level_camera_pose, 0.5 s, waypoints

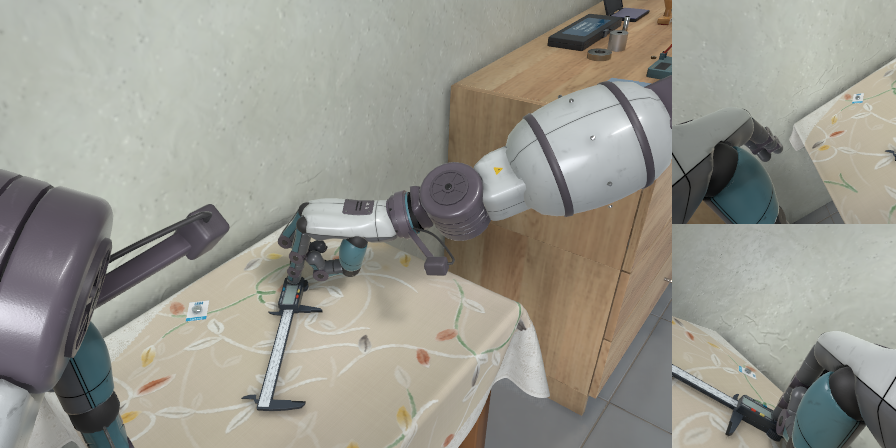R -95 511 640, -57 82 10, -81 -58 13, 0, tips 30 55 100, 26 60 154, 9 55 93. L -219 346 263, 0 100 0, 74 0 -68, 119, tips 21 14 152, 30 -130 154, 6 -130 154. Camera 1261, -4 56 83, 100 8 0
R476628410443582510419442513000t500500500i500500500m500500500 L445586316500600500574500432119t500500500i500500500m500500500

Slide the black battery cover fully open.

R477629414444582510419443514000i500501500 L445587316
